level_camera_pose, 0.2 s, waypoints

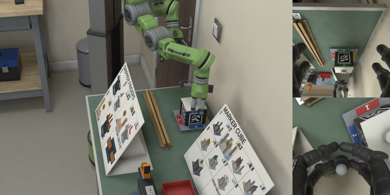R 243 1079 1345, 0 100 0, 20 0 98, 0, tips 18 -11 143, 18 5 141, -18 20 146, -18 -20 146. L 167 1055 1726, 11 84 -53, 98 -1 19, 118, tips 18 67 147, 18 -67 147, -18 -67 147, -18 67 147. Base. Camera 2025, 1 60 80, 100 -2 0
R561770586500600500520500598000t500500500i500500500m500500500r500500500 L542764682511584447598499519118t500500500i500500500m500500500r500500500 B500500500

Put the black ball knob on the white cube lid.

R560769589500600500505500600000t500502500m500483494r500517494 L543765674512579440598499519118t500499500
